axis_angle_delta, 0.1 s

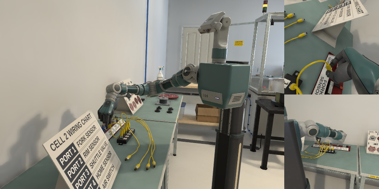R 512 -354 117, 4 -2 -100, 72 70 1, 2, tips 16 34 124, 16 58 126, 6 45 62, -10 43 55, -22 42 51. Base. Camera 1014 788 535, -53 -83 -18, -85 53 3

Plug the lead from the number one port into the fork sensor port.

position: -0.6 -1.8 0.1; rotation: 0.30 0.21 -0.93 18.8; gripper: 0.0; thumb: 0.3 1.9 -0.7; index: 0.4 -1.9 -0.8; middle: 0.0 0.0 0.0; ring: 0.0 0.0 0.0; little: 0.1 -0.1 0.1
base: 0.0 0.0 0.0
